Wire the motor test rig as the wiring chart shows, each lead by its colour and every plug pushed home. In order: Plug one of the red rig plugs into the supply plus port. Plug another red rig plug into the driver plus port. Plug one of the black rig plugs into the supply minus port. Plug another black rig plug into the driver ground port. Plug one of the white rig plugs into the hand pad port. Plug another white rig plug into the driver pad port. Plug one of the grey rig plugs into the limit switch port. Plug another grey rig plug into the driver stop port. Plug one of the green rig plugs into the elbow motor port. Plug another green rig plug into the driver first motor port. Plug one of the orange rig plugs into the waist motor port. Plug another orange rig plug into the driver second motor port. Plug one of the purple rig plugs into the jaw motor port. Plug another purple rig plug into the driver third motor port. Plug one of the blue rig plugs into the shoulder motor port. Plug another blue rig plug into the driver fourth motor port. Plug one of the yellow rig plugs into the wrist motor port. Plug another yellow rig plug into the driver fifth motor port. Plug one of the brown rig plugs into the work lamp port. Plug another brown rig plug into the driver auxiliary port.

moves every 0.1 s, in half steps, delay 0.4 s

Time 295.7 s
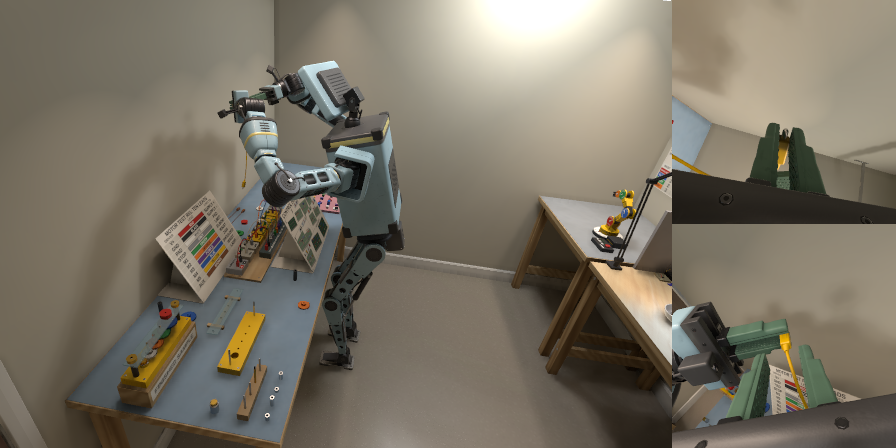C529 R415577626421527445448517584030e469594725 L402581619448517584492402515011e462621522

R493502495
R484504491502502501500
R474510484503502502500
R469510481503502502500
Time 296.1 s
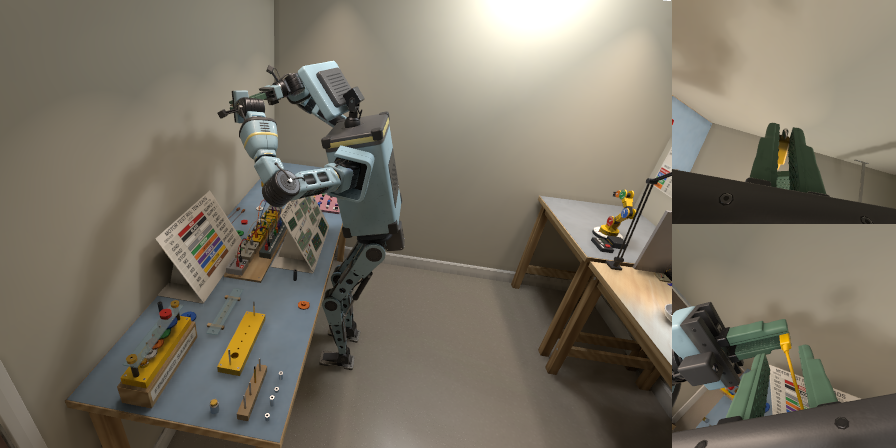C529 R415577626421527445448517584030e469594725 L402581619448517584492402515011e462621522

R469510481503500502500
R474508484
R484506491
R492502494500502500470
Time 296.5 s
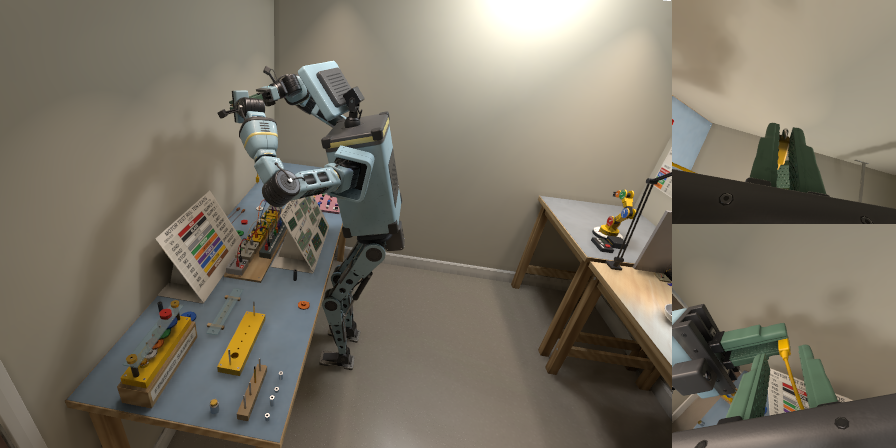C529 R410579623420527447449515585030e468594721 L402581619448517584492402515011e462621522

hold
hold
hold
L500500500500500500521
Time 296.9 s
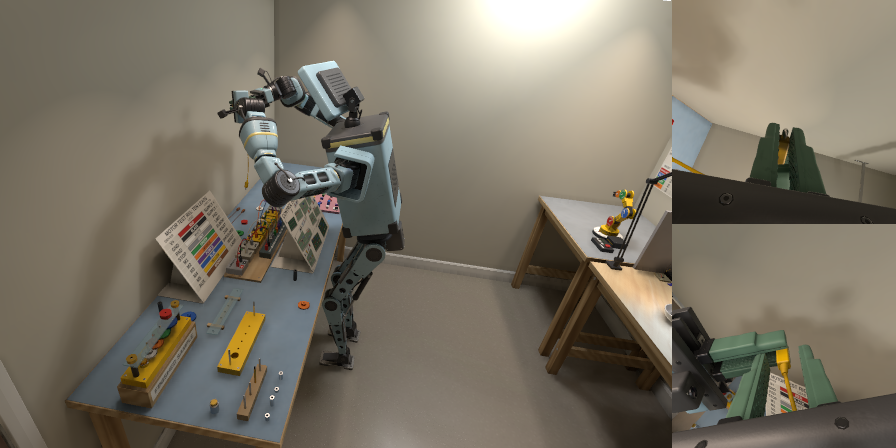C529 R406580620419527447449514585020e467595718 L402581619448517584492402515011e462621522

hold
hold
hold
L501500498
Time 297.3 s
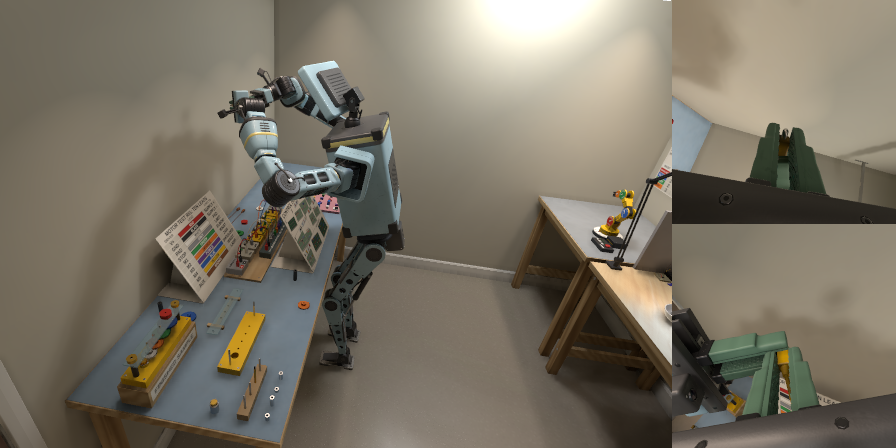C529 R406580620419527448449514585011e467595718 L402581619448517584492401515012e462621522

L506498492
L511496481
L519500467498500496500
L522506459496500492500
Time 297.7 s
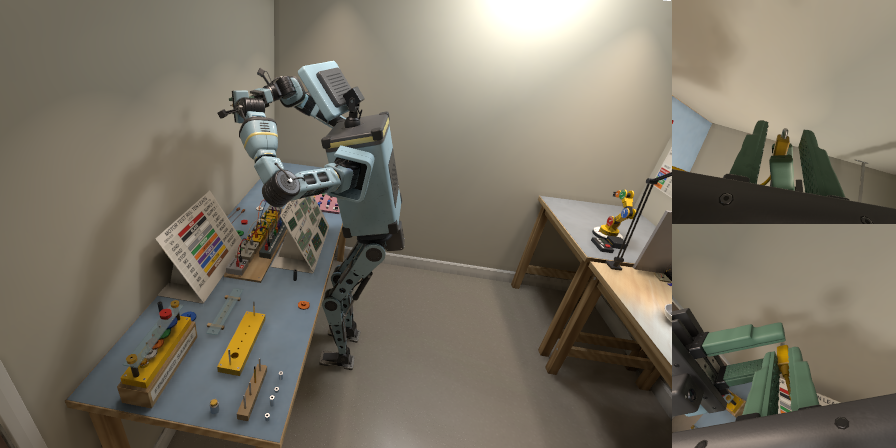C529 R406580620419527448449514585011e467595718 L403581619448517584492401515032e462621522

L519522459493500485500
L513544465490500476500
L503566475484500467500
L497582483482500460500
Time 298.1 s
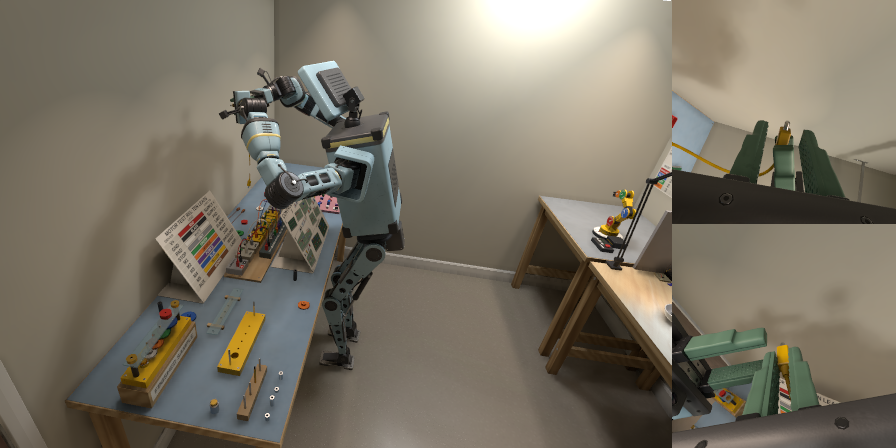C529 R406580620419527448449514585011e467595718 L406581612448520583489402516032e467622519

L494590488480500456500e494496505
L494592488478500455500
L494588488478500455500
L494592491478500455500
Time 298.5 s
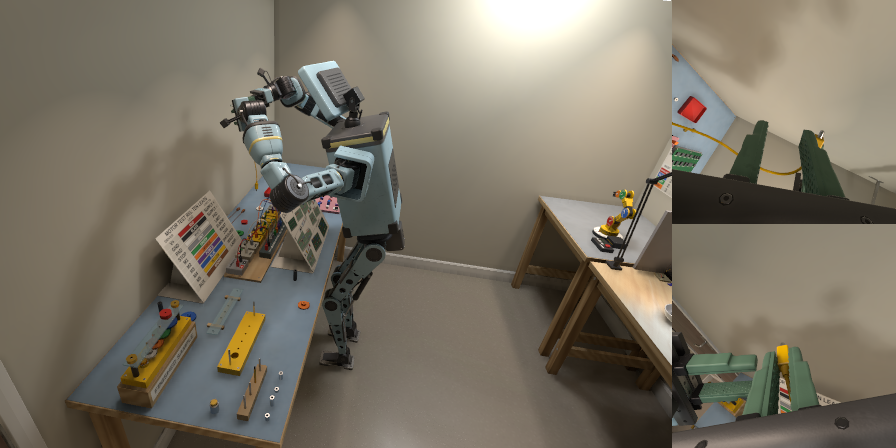C529 R406580620419527448449514585011e467595718 L408594606455539580467409526032e469623517

L500588497478500458500
L508590506480500456500
L516588519478500455500
L523586533478500455500e461504534
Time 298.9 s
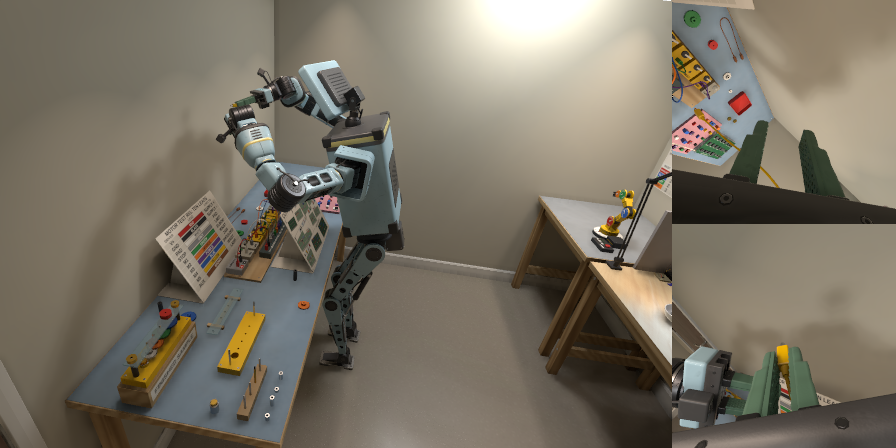C529 R406580620419527448449514585011e468595718 L406614604473564572440430539032e466623519

L529586545478500458500e462504537
L535584551478500458500e457508543
L534572549480500462500e463510542
L532566542483500466500
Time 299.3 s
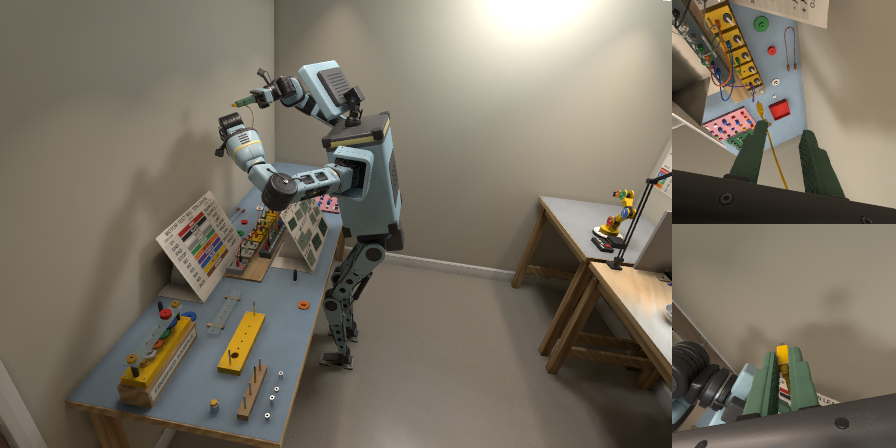C529 R406580620419527448449514585011e468595718 L409633608497579561422460548032e459625525

L523544531488500475500
L515534520493500483500
L506514509496500492500
hold
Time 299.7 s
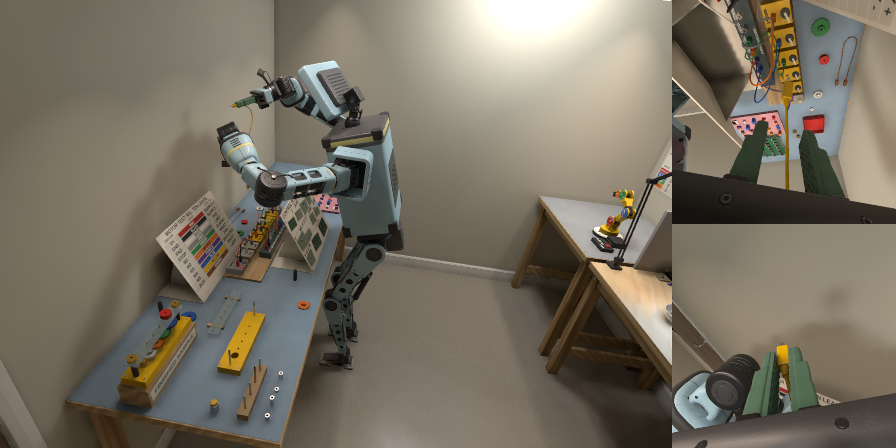C529 R406580620419526448449514585011e468594718 L417649618521585549415491551032e451627534

L500500500
hold
hold
hold
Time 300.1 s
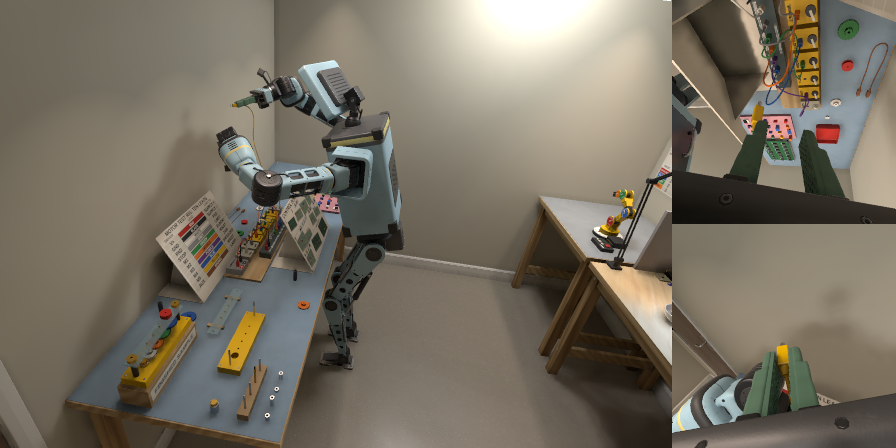C529 R406580620419527448449514585011e468595718 L419653621528585545414501552032e448628537

hold
hold
hold
hold
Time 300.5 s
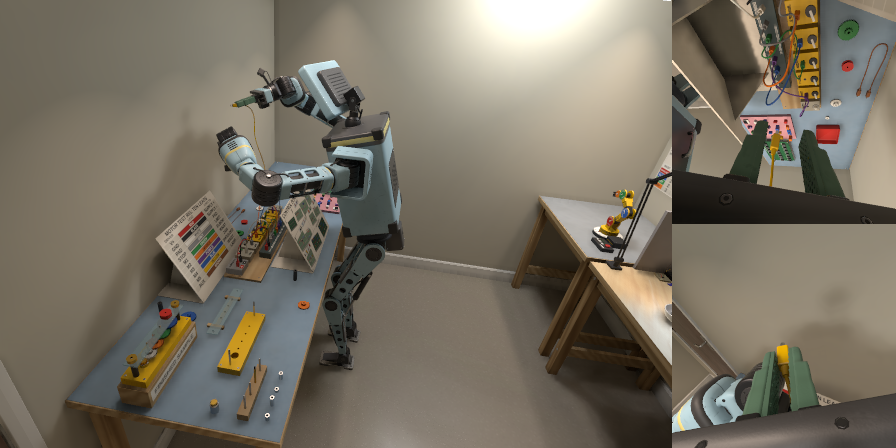C529 R406580620419527448449514585011e468595718 L419654621528585545414500552032e448628537

hold
hold
hold
hold
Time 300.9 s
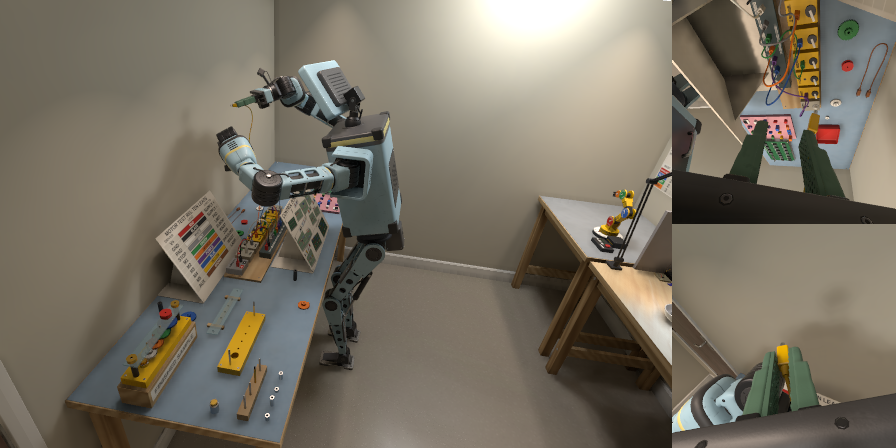C529 R406580620419527448449514585011e468595718 L419653621528585545414500552032e448628537

hold
hold
hold
hold
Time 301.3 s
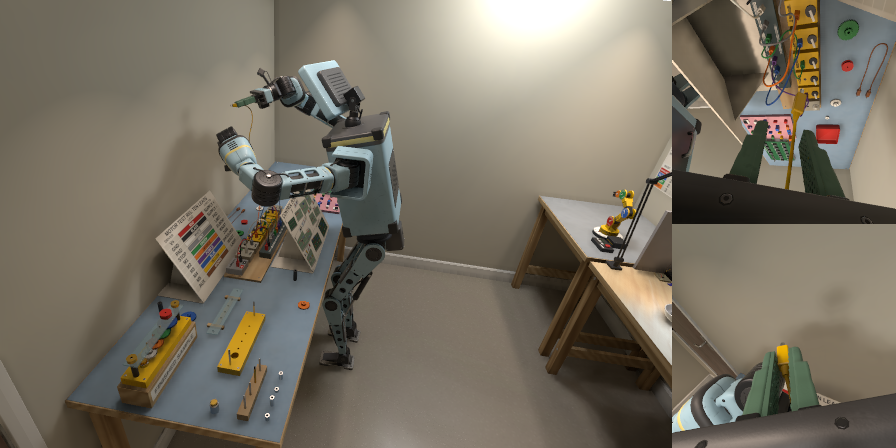C529 R406580620419527448449514585011e468595718 L419653621528585545414500552032e449628537

hold
hold
hold
hold
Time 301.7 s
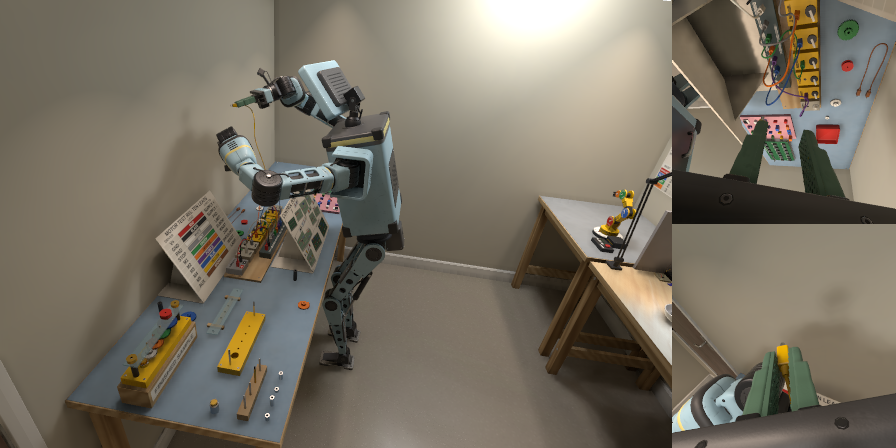C529 R406580620419527448449514585011e468595718 L419653621528585545414500552032e449628537

hold
hold
hold
hold
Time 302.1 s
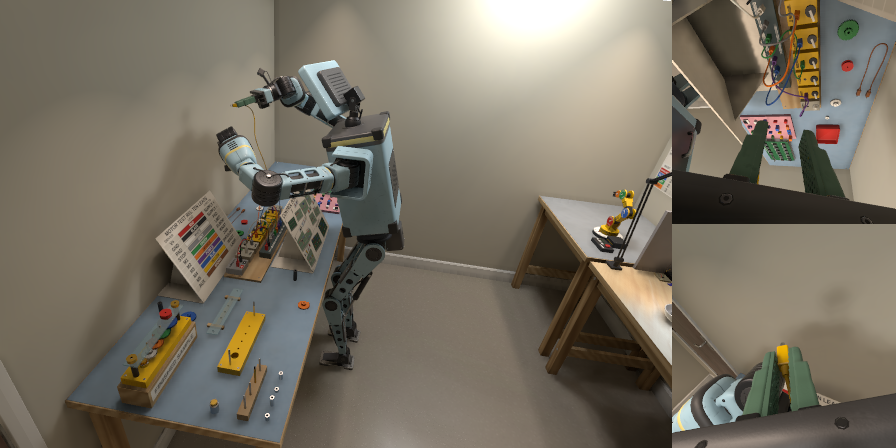C529 R406580620419527448449514585011e468595718 L419653621528585545414500552032e449628537

hold
hold
hold
hold
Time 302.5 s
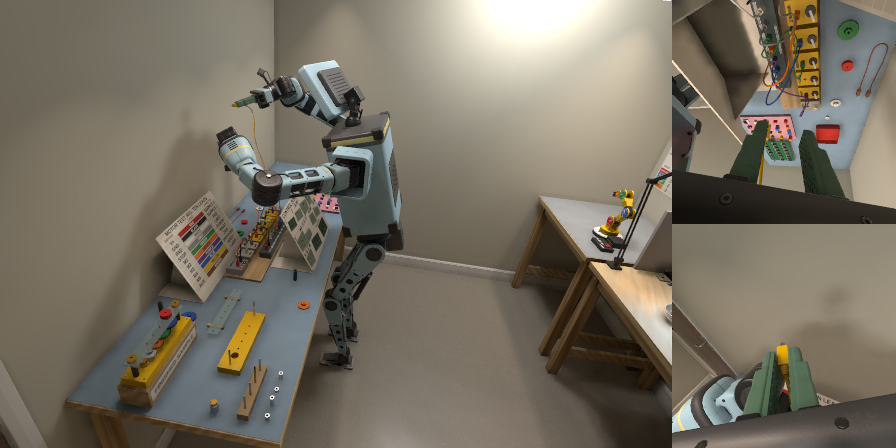C529 R406580620419527448449514585011e468595718 L419653621528585545414500552032e449628537

hold
hold
hold
hold
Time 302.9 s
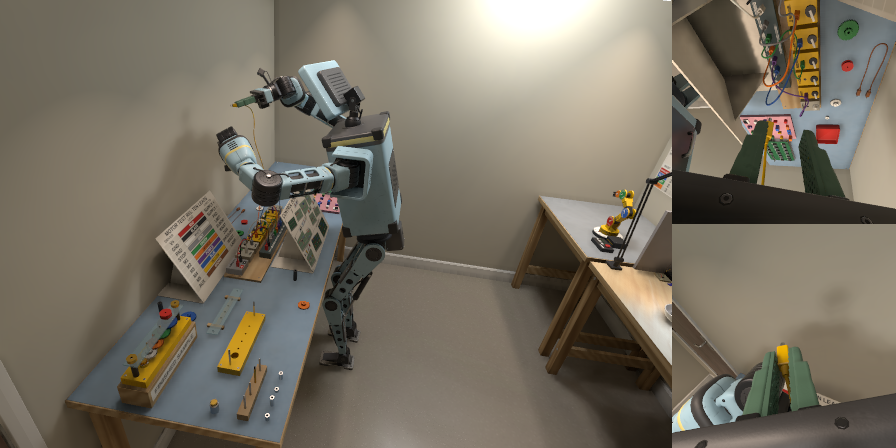C529 R406580620419527448449514585011e468595718 L419653621528585545414500552032e449628537

hold
hold
hold
hold
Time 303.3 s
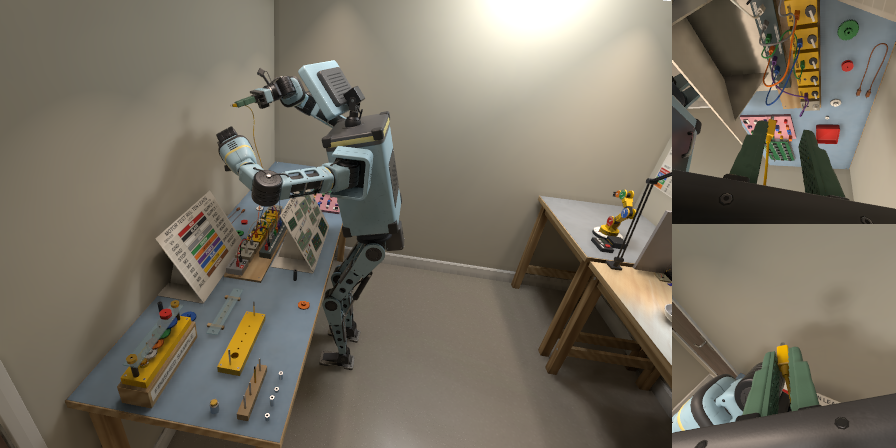C529 R406580620419527448449514585011e468595718 L419653621528585545414500552032e449628537

hold
hold
hold
hold
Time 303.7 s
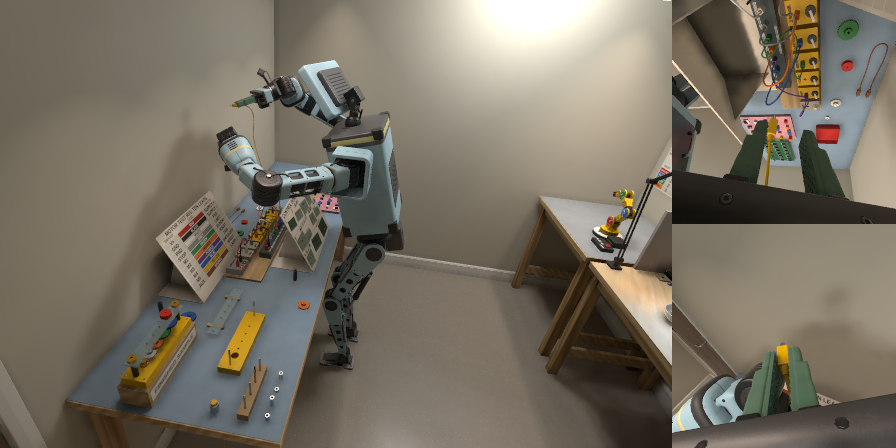C529 R406580620419527448449514585011e468595718 L419653621528585545414500552032e449628537

hold
hold
hold
hold
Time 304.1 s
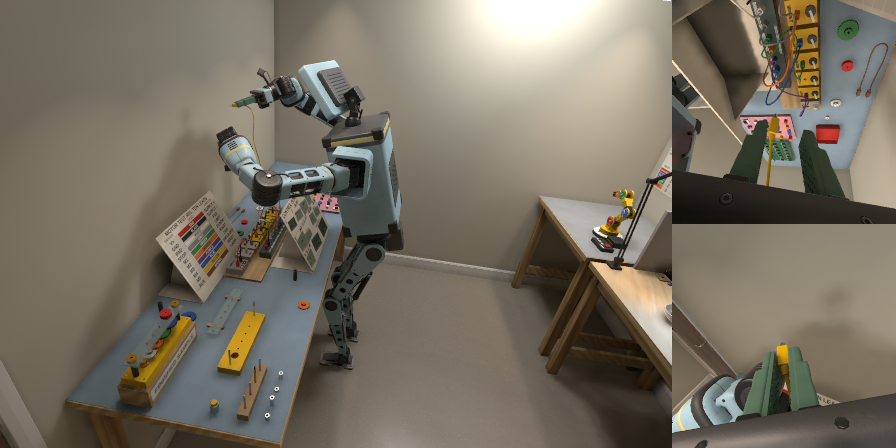C529 R406580620419527448449514585011e468595718 L419653621528585545414500552032e449628537

hold
hold
hold
hold
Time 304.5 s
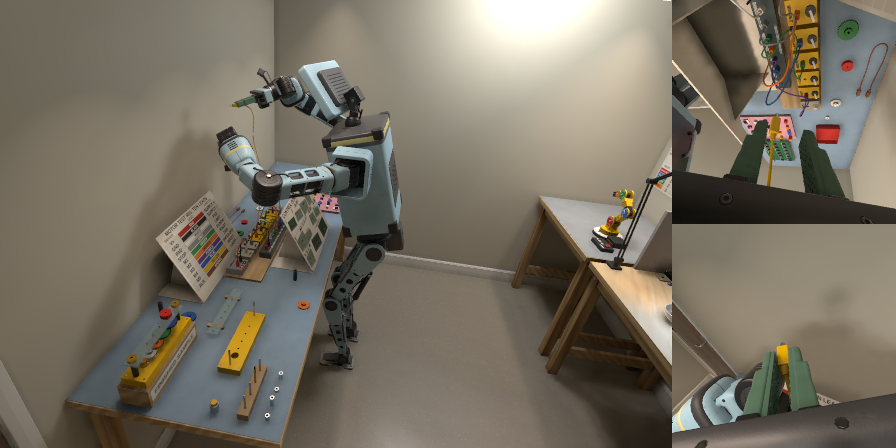C529 R406580620419527448449514585011e468595718 L419653621528585545414500552032e449628537

hold
hold
hold
hold
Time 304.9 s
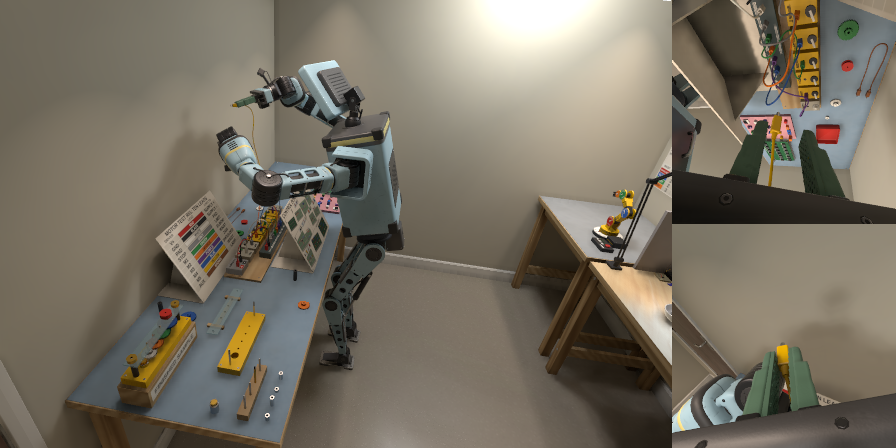C529 R406580620419527448449514585011e468595718 L419653621528585545414500552032e449628537

hold
hold
hold
hold
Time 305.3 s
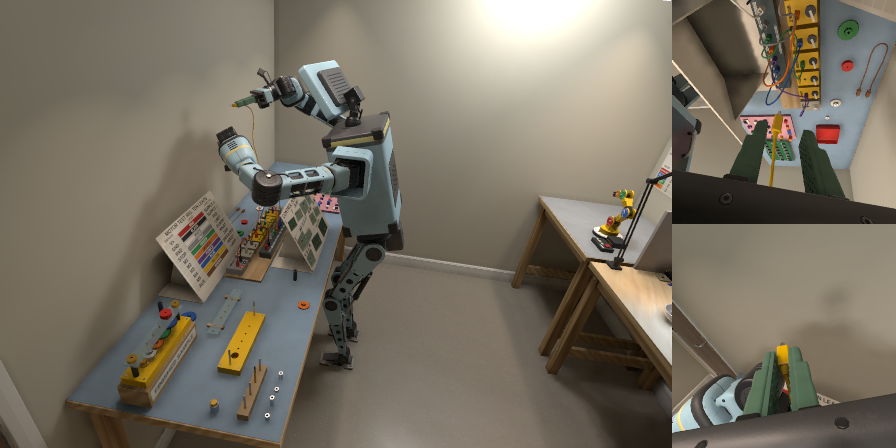C529 R406580620419527448449514585011e468595718 L419653621528585545414500552032e449628537

hold
hold
hold
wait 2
L506508509503504500500
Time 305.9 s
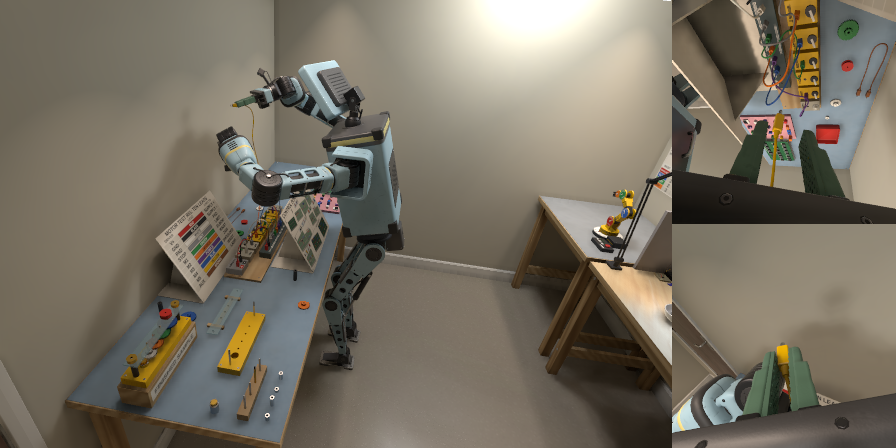C529 R406580620419527448449514585011e468595718 L419653621528585545414500552032e449628537

L513518519503510500500
L520530531503514500500
L523538536502516501500
L521538532502512501500
L517530524502508501500
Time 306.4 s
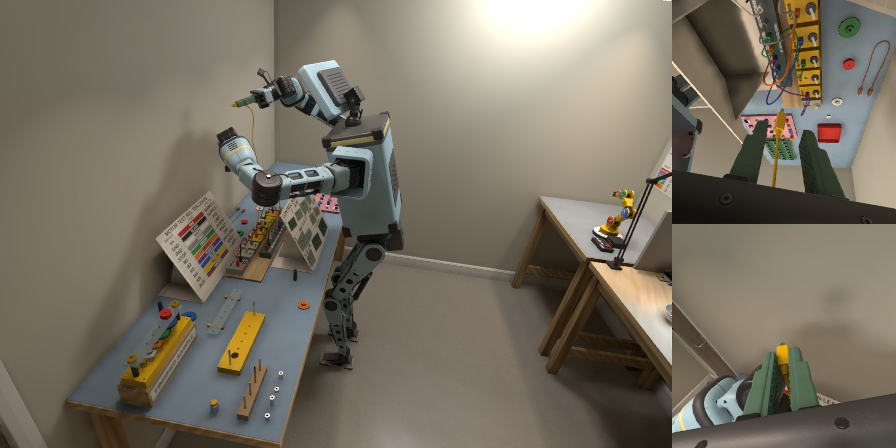C529 R406580620419527448449514585011e468595718 L420655622529584545416500554032e448630538

L511520515
L509512509
hold
hold
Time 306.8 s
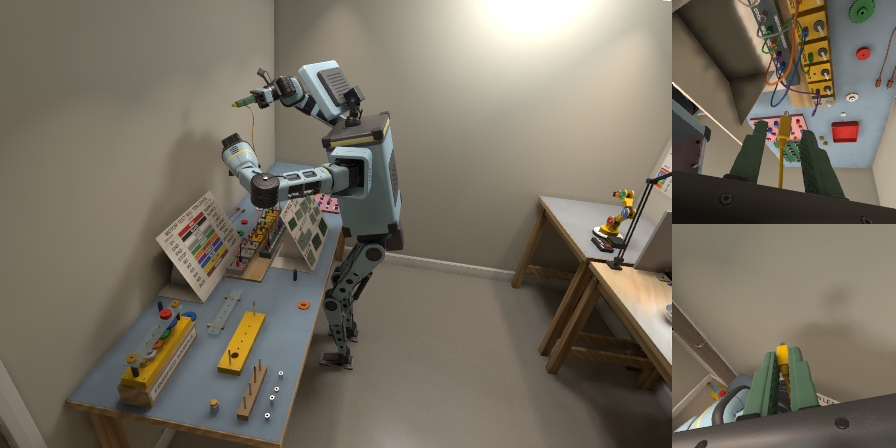C529 R406580620419527448449514585011e468595718 L424663629533584543421499562032e446633541

hold
L500500500500500500468
hold
hold
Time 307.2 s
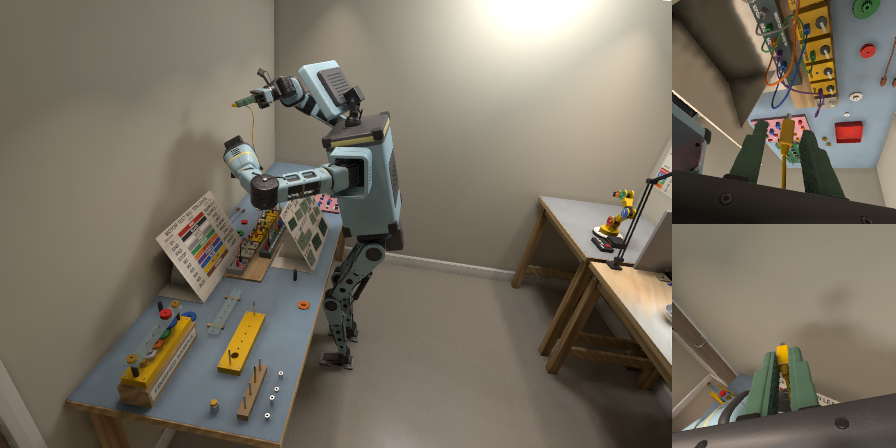C529 R406580620419527448449514585011e468595718 L425664630533584543422499562032e446634541

hold
hold
hold
hold
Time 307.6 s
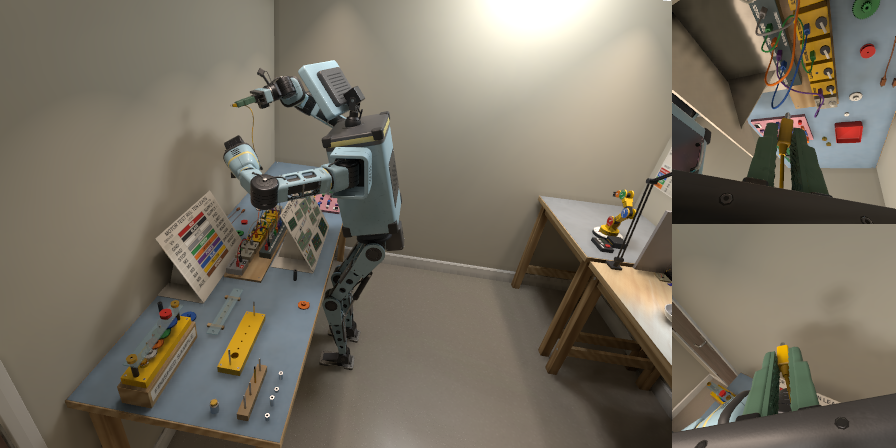C529 R406580620419527448449514585011e468595718 L425664630533584543422499562011e446634541

hold
R505512513500504497500 L503506510500506500500e494496508
R513528531499510492500 L508512520500514500500
R521550557497520483500 L513520536500528500500
R531564578496528478500 L518528547500538500500
R534576590497532473500 L522534555500542500500
R538582593496534470500 L524536556499544502500
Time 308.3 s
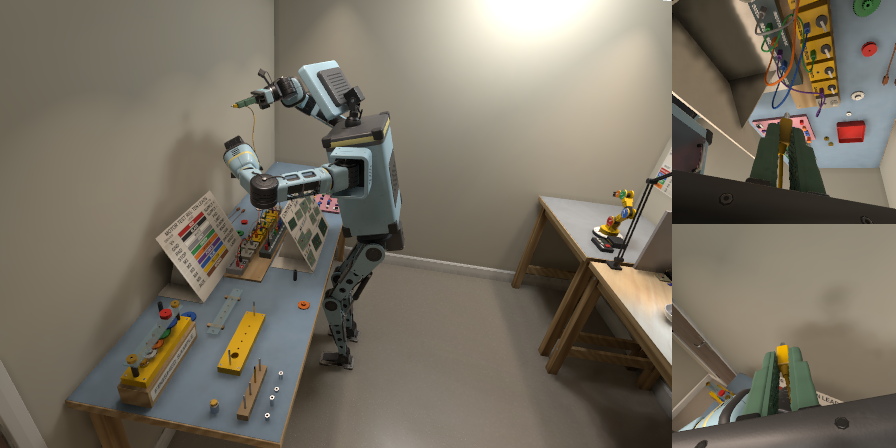C529 R407583623418529450453515587011e468595721 L426666632535584542425498566011e444634544

R539584594496534470500e512510552 L522536555499546502500e472510581
R542584593496534470500 L521534554499546502500e477508584
R542584596496536470500 L521534557499546502500e482510588
R544582594498536472500 L521536557499546502500e487512591
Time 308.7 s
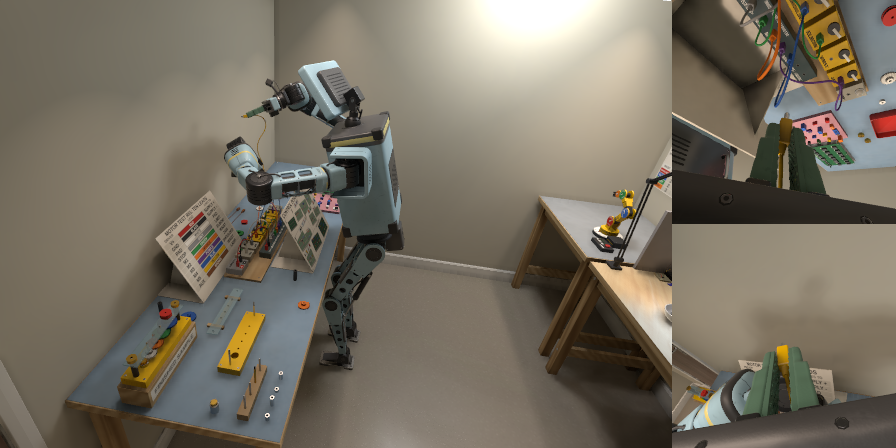C529 R415599641415542468476525594011e469598732 L431672643546584529448498586011e438638558

R542584593497534469500 L520538555499544502500e493512593
R542582593496534470500 L520534555500544500500e500510593
R544582594496536470500 L520534555500546500500e505508597
R546584594496536470500e526520553 L520538555499546502500e510508597
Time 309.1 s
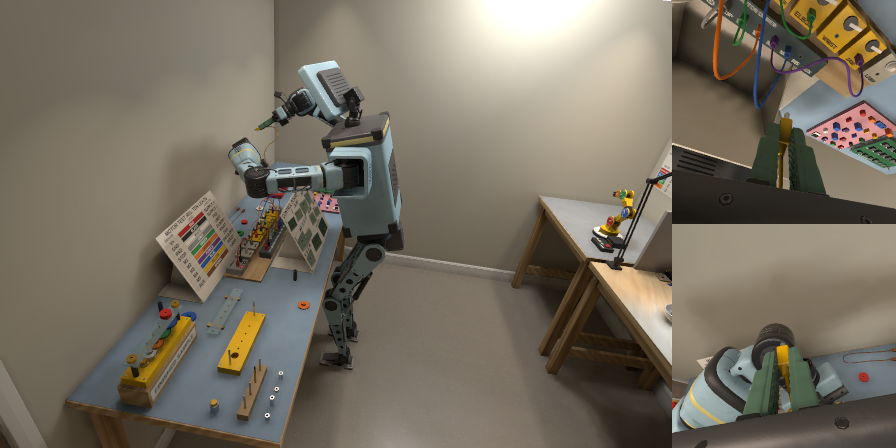C529 R424617661420559487506530595011e472602743 L435680655553584511481499598011e434640577

R545584588496534470500e534510553 L516540553499544502500
R541586580497530473500e532522552 L514544549500540503500
R532596562498522479500 L512564538500530503500
R521604539499514487500 L508584523500520500500
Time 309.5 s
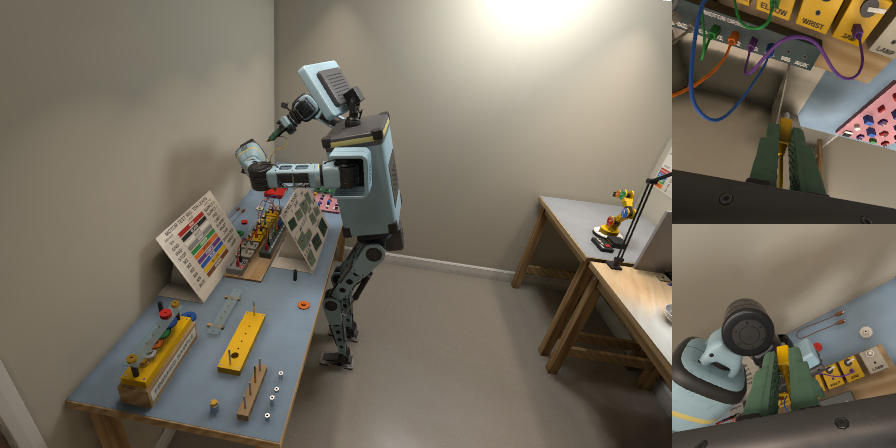C529 R433634681433574504536528589011e476608754 L439688667554584493515499599011e435642598

R508608516499508494500 L503598507500510500500
R504604498 L502602494
R507582483 L508586479e506538485
R510558473 L514564463
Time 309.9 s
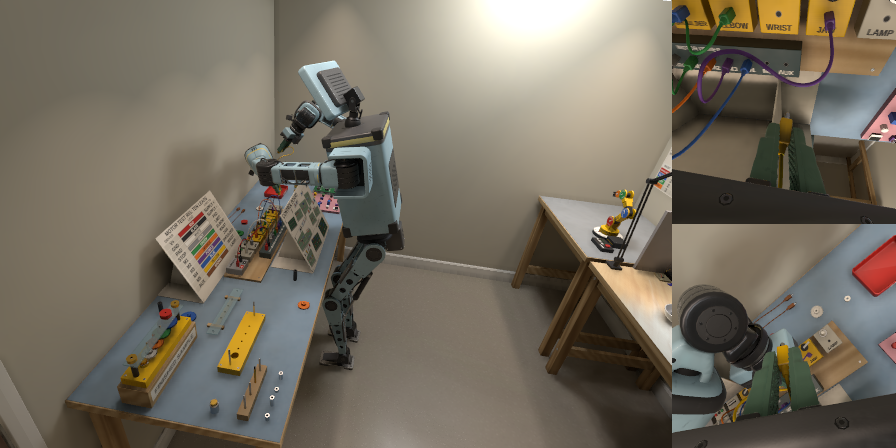C529 R441655695446583513555523580011e481616763 L442701676550584480538499593011e440647614

R513536465 L517542451
R514522463 L520528448
R512510472 L516514460
R508506481 L511508474
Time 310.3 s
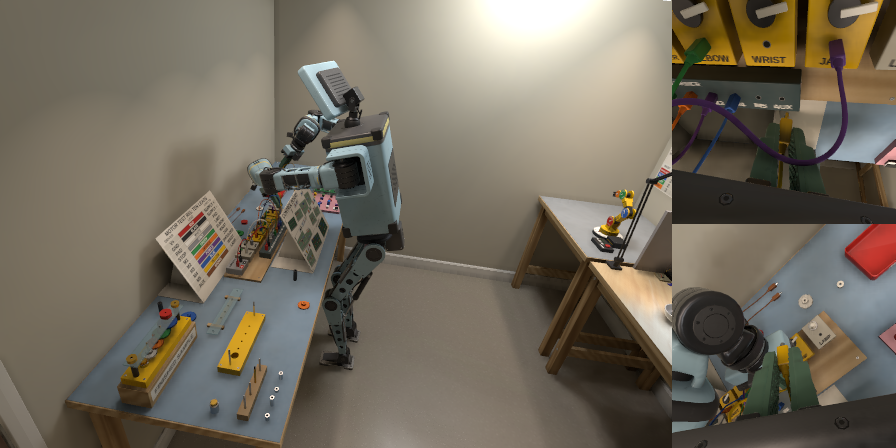C529 R442673692447584513556523580011e478627761 L444720672549585479539500592011e442656612

R504504491 L506504487
hold
L500500500
hold
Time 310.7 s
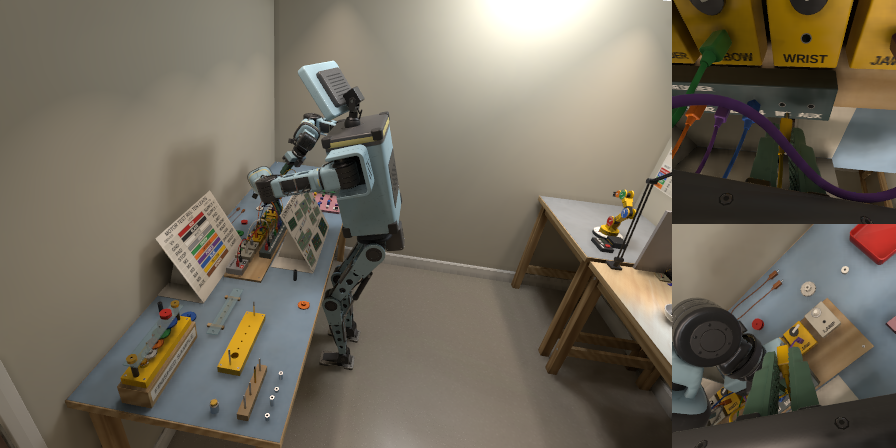C529 R444676686447584513556523580011e474629755 L447724663549585480539499592011e440659601

hold
L500504500
L500508500
L500512500501500498500
L498514499
L498514499
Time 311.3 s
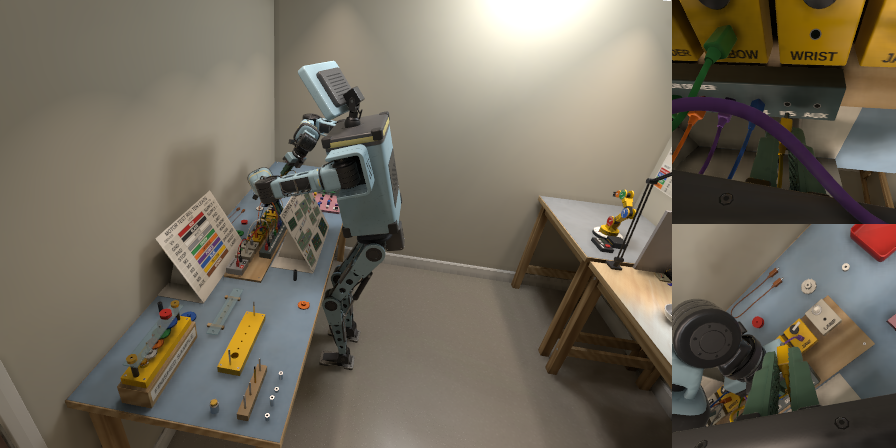C529 R444676686447584513556523580011e473629755 L447724662549585480539500592011e440660601

L500512500
L500510500
L500510500
hold
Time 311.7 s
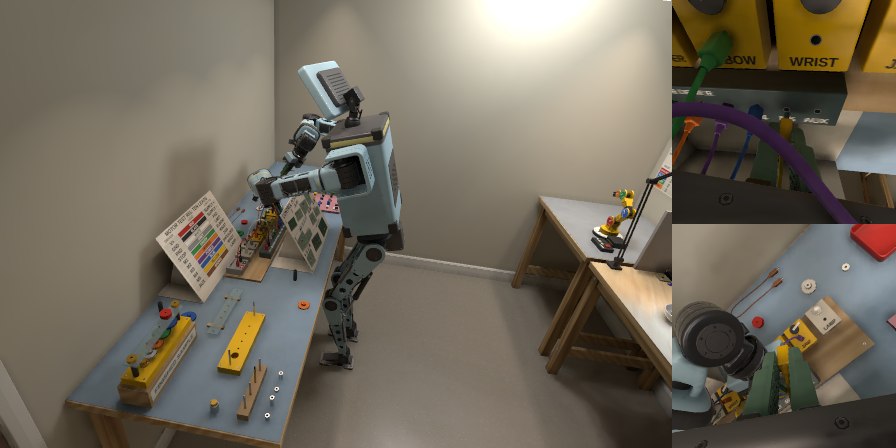C529 R444676686447584513556523580011e473629755 L447727662550584480539499592011e441661601

hold
hold
L499508502
L499512502
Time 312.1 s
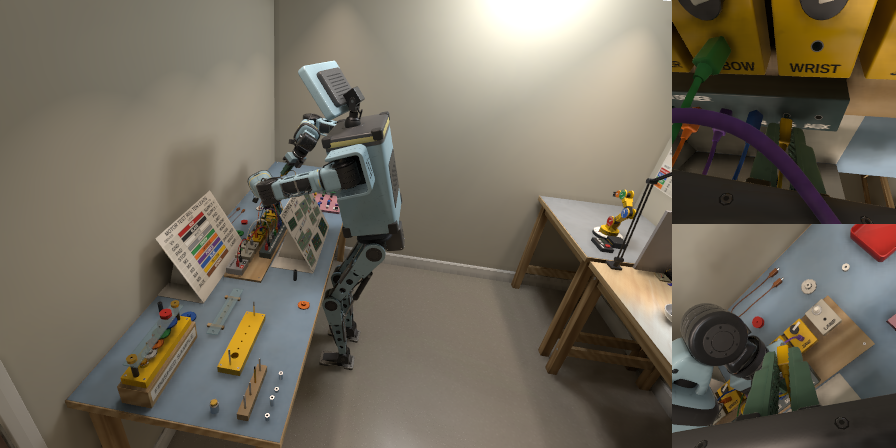C529 R445676686447584513556523580011e473629755 L448728662550584480539499592011e441662602

L499516502
L499520502
L500522500
L500518500
hold
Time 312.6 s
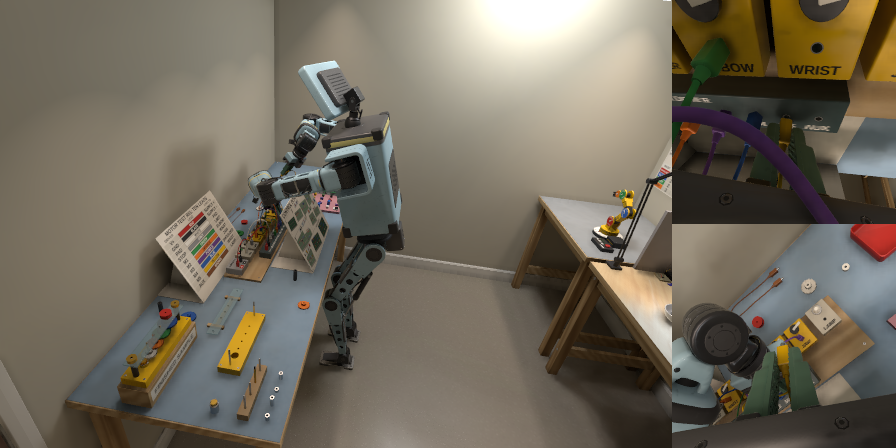C529 R445676686447584513556523580011e473629755 L448729662550584479539499592011e441662602

hold
hold
L500508500502500501500
L500502500500500500510
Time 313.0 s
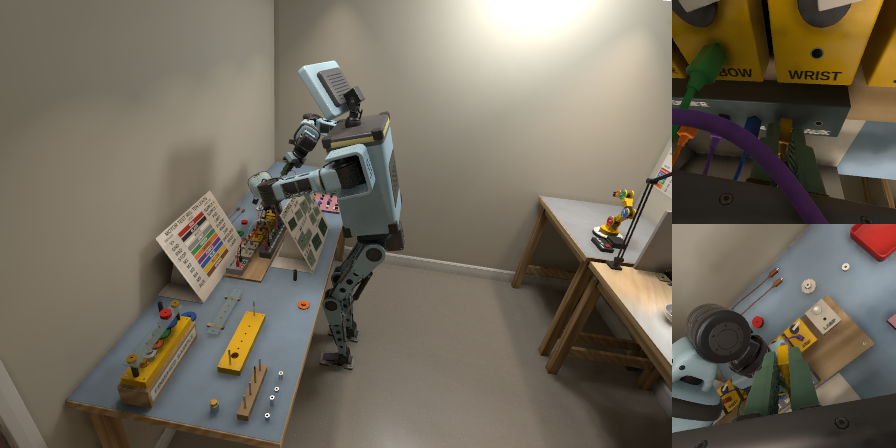C529 R445676686447584513556523580011e473629755 L447730662551584479539499592011e442663603

L500500500
L500498500
hold
L499498502
L495492504
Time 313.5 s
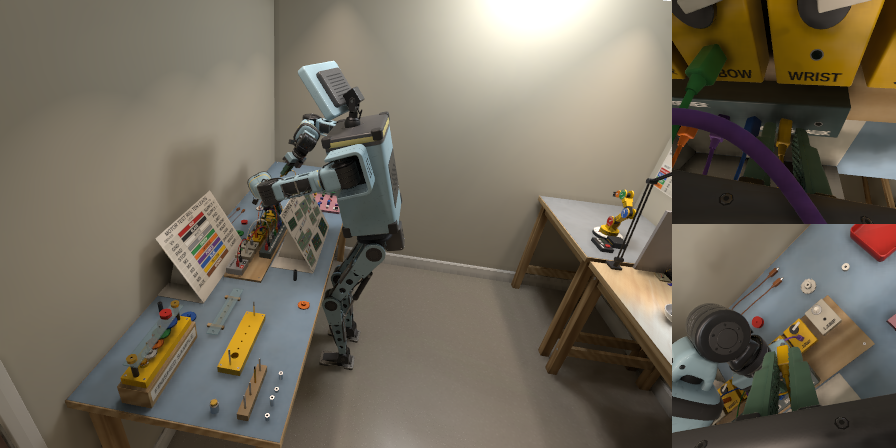C529 R444676686447584513556523580011e473629755 L447730662551583479539499592021e442663603

L489480505
L477464508e493474510
L466450513e491464516
R497502500500500497500 L455436519502500501500e492458526
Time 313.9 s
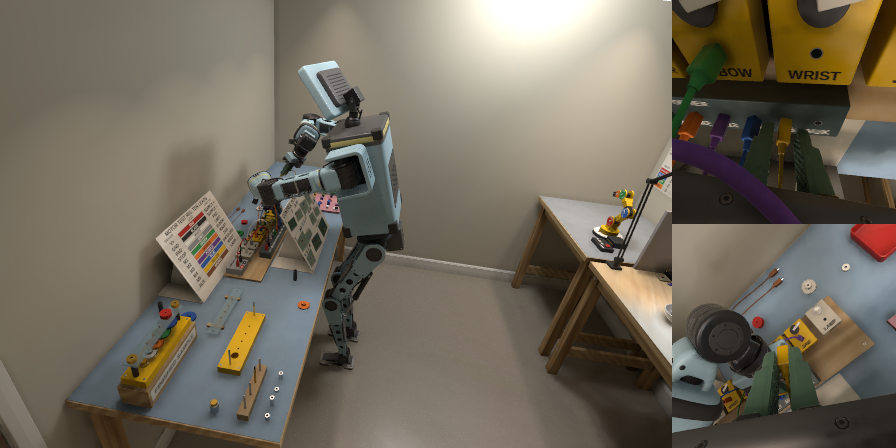C529 R444676686447584513556523580011e473629755 L447729662551584479539499592021e442662603

R493504500 L446426521500500503500e494454530
R484506498497498493500 L443424511500496503500e493452524
R475514497496496488500 L447432495498494503500e491460506
R457520494495494477500 L455450463498488503500e484472464
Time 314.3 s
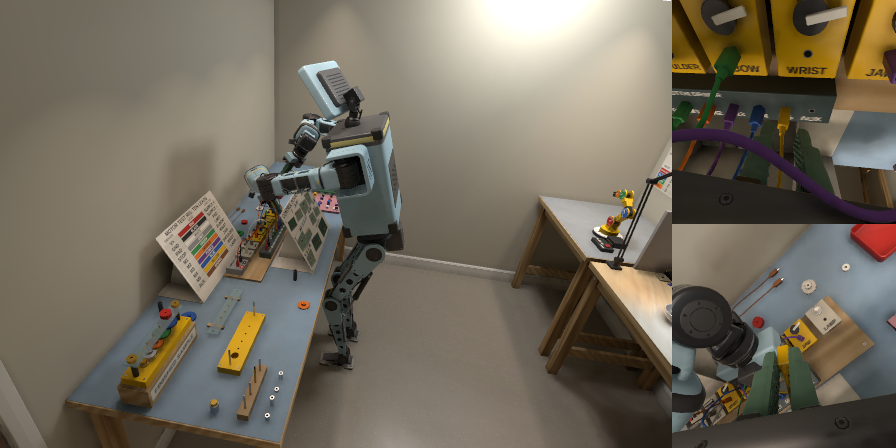C529 R444676686448584513556522580011e473629755 L440719665551584480539499592021e440655606

R440530492491490467500 L466472430498480503500e477486422
R425536489488488462500 L471486402496476502500e480492390
R418540488487488459500 L480496390496474502500e488498379
R422542489487490459500 L485500396496476502500e496500387
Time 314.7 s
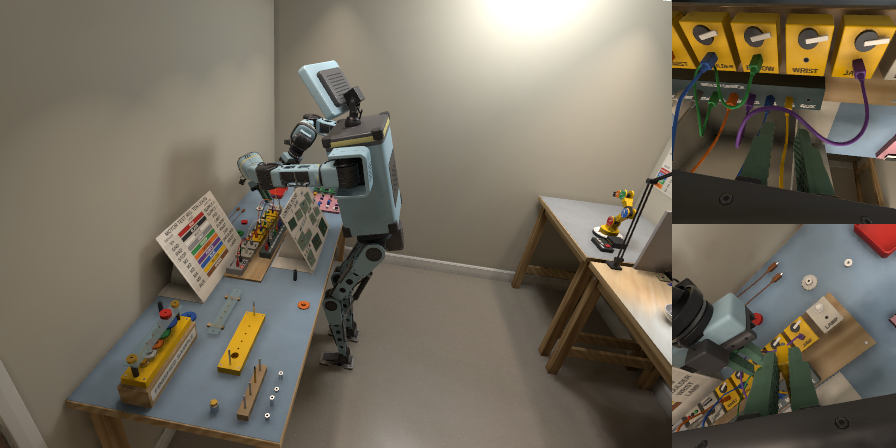C529 R439679685456589510556519581011e474630755 L429704664549585481534501594021e437647606

R432544486489490460500 L489500409496478502500e505498406
R446554486489490463500 L491500433497484500500e507498431
R457564484490490466500 L493500454497488500500e505498455
R468578483490492469500 L496502470498492499500e505500472
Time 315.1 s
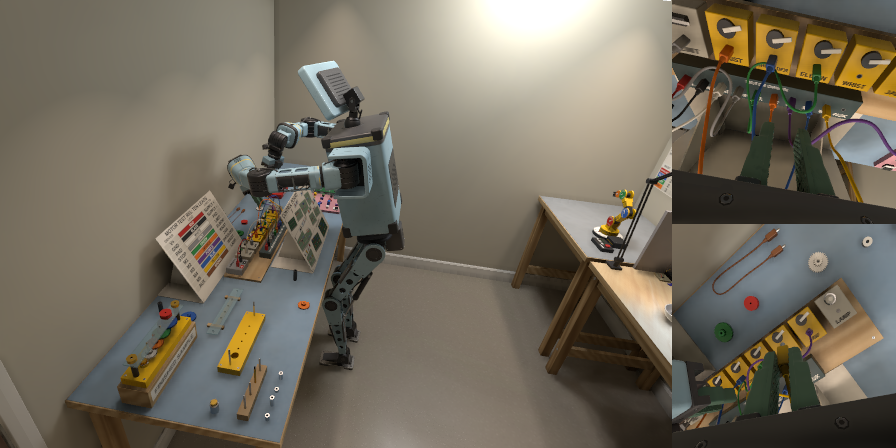C529 R422687683485599499554509584011e470635749 L424702642550586488516504599021e435646582

R479586481493492475500 L497500483
R495590482495494482500
R513582485498496489500
R528562485
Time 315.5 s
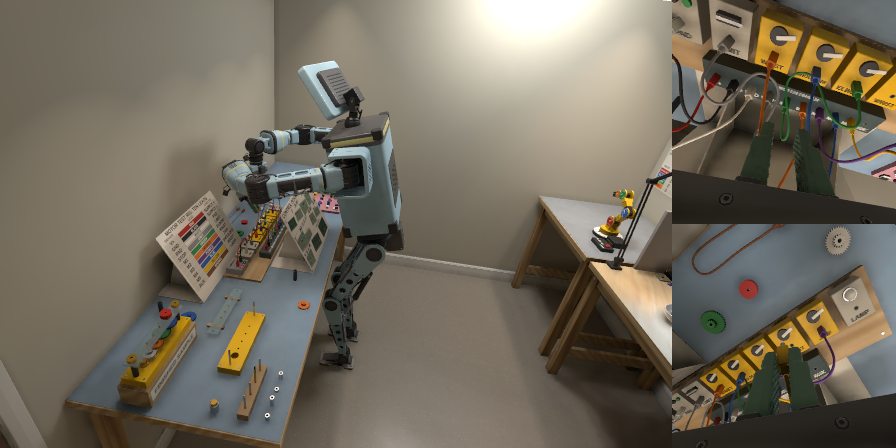C529 R412701679512599490549503587011e464642734 L422703630551586492506505600021e436645570

R544544482
R554532482
R555524480e510514527
R549518483e508508520 L500500500
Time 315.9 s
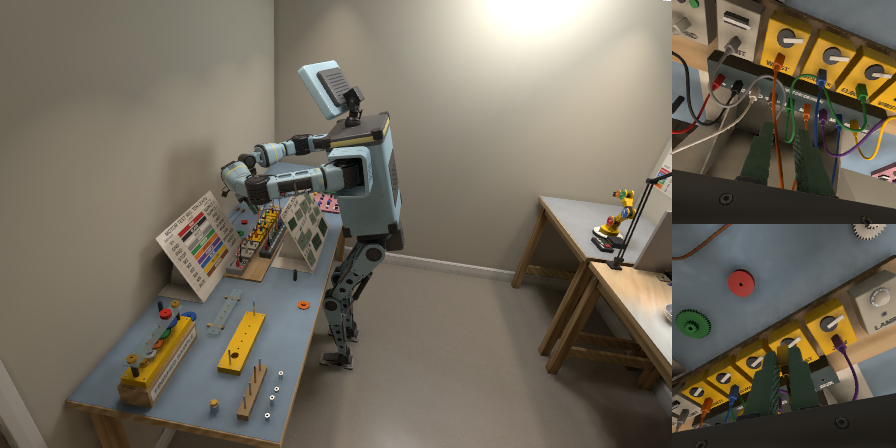C529 R414718676522597488546500589011e464652725 L422703630551586492506505600021e436645570

R534510487e505506513
R520508492
R510504497
hold
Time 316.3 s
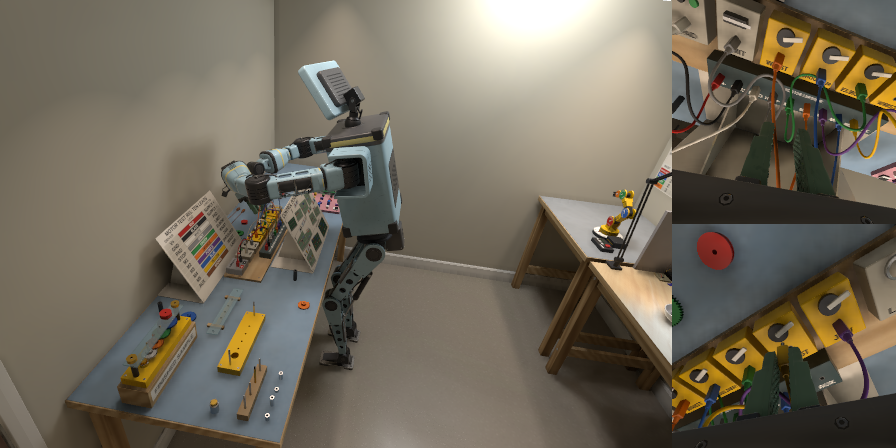C529 R425723672521597489546500589011e467655731 L422703630551586492506505600021e436645570

R500500500
hold
hold
R500502500500500497500
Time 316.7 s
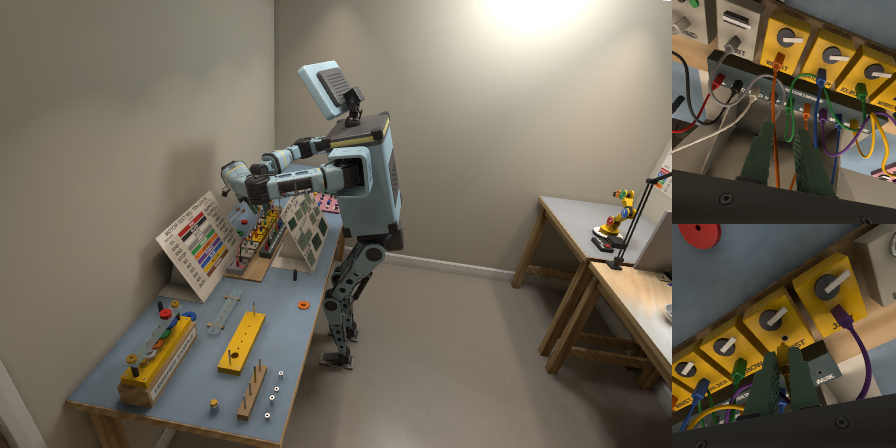C529 R428724671522597489546500589011e467656732 L422703630551586492506505600021e436645570

R502506501498500496500
R503512502498500496500
R503514502498500496500
R503516500500500497500
R500518500
R500520500
